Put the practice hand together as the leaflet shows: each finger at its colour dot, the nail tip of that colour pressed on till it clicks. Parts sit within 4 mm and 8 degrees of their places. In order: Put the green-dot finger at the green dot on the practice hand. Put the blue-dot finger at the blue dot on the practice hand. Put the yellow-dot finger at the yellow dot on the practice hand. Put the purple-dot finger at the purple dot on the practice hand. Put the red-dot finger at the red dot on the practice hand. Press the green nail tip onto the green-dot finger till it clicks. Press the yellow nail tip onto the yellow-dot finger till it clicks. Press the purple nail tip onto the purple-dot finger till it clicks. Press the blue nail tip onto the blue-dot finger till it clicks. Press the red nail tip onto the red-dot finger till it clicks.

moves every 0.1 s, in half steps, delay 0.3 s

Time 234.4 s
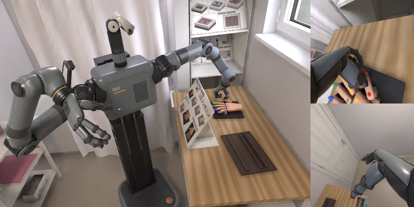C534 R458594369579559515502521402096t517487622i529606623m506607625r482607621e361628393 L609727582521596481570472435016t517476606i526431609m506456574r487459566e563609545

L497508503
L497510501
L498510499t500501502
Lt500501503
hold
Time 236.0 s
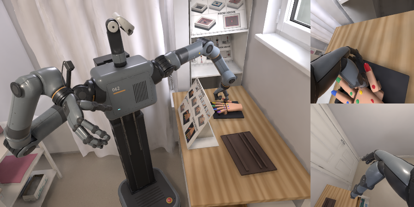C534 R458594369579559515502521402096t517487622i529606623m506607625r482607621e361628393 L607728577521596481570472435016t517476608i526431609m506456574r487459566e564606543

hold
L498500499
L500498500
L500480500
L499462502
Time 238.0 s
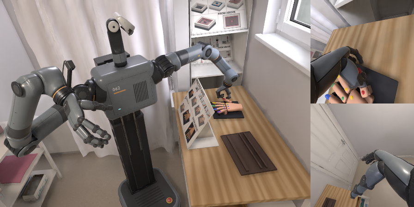C534 R458594369579560515502521402096t517487622i529606623m506607625r482607621e361628393 L613728582521596481570472435016t517476607i526431609m506456574r487459566e562613546

L485448476500478500500
L462460449500458500500
L447478432500446500500
L439492423498440499500
L438500420498436499500
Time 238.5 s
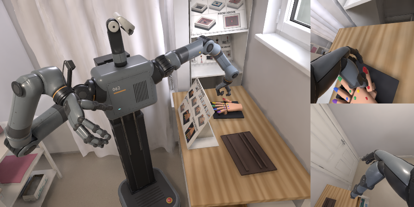C534 R458594369579560515502521402096t517487622i529606623m506607625r482607621e361628393 L610719579523596483577472443016t517476607i526431609m506456574r487459566e564604543

L438502420499436502500
L438502420499436502500
L439504423498438499500
L451514433498446499500
L462522449497460501500
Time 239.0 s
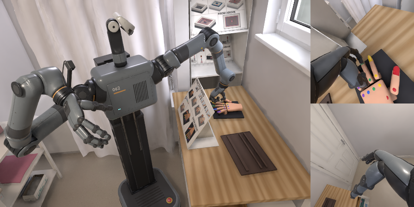C534 R458594369579560515502521402096t517487622i529606623m506607625r482607621e361628393 L594717558529596499596471494016t517476607i526431609m506456574r487459566e567590530

L479518474497478501500
R501498503
hold
hold
hold
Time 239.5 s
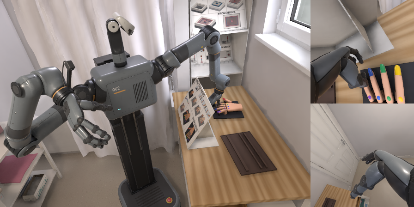C534 R458594369579560515502521402096t517487622i529606623m506607625r482607621e361628393 L584721545527596509591471530016t517476607i526431609m506456574r487459566e567587527

L501518498
L501536498
L502536501
L501524503
L499512504
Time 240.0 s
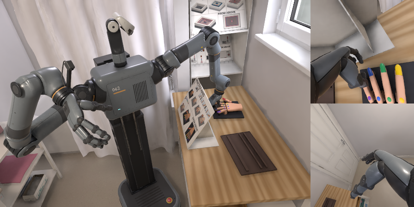C534 R458594369579559515502521402096t517487622i529606623m506607625r482607621e361628393 L584723545527596508591472530016t517476607i526431609m506456574r487459566e567588529

L499502504
L499500504
hold
hold
hold
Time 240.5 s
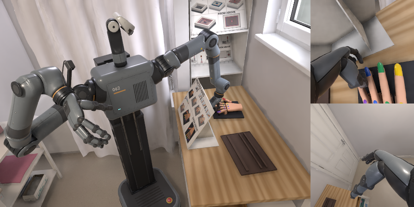C534 R458594369579560515502521402096t517487622i529606623m506607625r482607621e361628393 L584728546527596509591472530016t517476607i526431609m506456574r487459566e566593533

hold
hold
L501478498
L502460494502496501500t500501501
L510466476502486501500
L519482456502474501500
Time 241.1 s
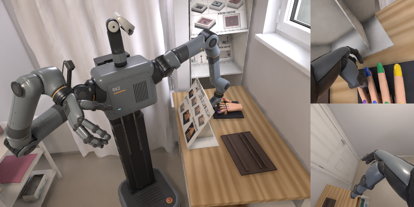C534 R458594369579560515502521402096t517487622i529606623m506607625r482607621e361628393 L584728546527596509591472530016t517476607i526431609m506456574r487459566e566593533

L525494449502470501500
L525500456502472501500
L515502473500482500500t500499499
hold
hold
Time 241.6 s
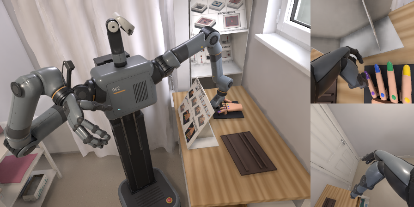C534 R458594369579559515502521402096t517487622i529606623m506607625r482607621e361628393 L588721538525596515585471544017t517477608i526431609m506456574r487459566e567588528

hold
hold
hold
L504472495t500503500i500497500
L510444491t500509501i501492500
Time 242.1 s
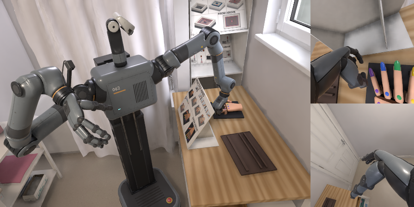C534 R458594369579560515502521402096t517487622i529606623m506607625r482607621e361628393 L589721535524596517582471550016t517476607i526431609m506456574r487459566e567588528

L525428487t500514507i501487507
L541426486t500515513i501484514
L550426489t500516514i501484514
L552430490t500518509i502484508
L547440492t500517502i501484501
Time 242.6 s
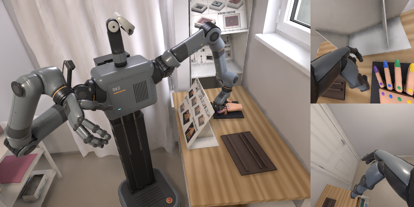C534 R458594369579560515502521402096t517487622i529606623m506607625r482607621e361628393 L593709533524596516582471550032t517487612i527420614m506456574r487459566e566581520

L536452493t500512499i501489499
L518472496
L506490500
hold
hold
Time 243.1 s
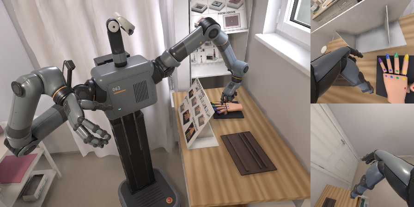C534 R458594369579560515502521402096t517487622i529606623m506607625r482607621e361628393 L605693531524596516582471550069t517511622i529395624m506456574r487459566e563574513

hold
hold
hold
hold
hold
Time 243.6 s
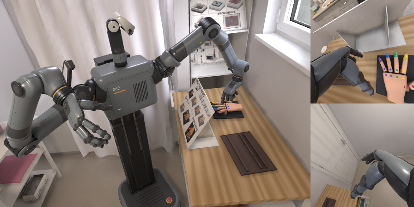C534 R458594369579560515502521402096t517487622i529606623m506607625r482607621e361628393 L605693531524596516582471550071t517513622i529395623m506456574r487459566e563574513

hold
hold
hold
hold
hold
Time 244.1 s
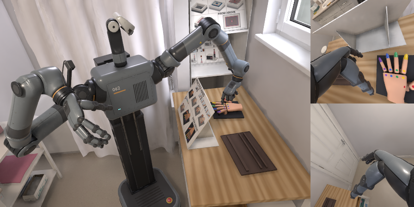C534 R458594369579560515502521402096t517487622i529606623m506607625r482607621e361628393 L605693531524596517582471550071t517513622i529395623m506456574r487459566e563574513

done
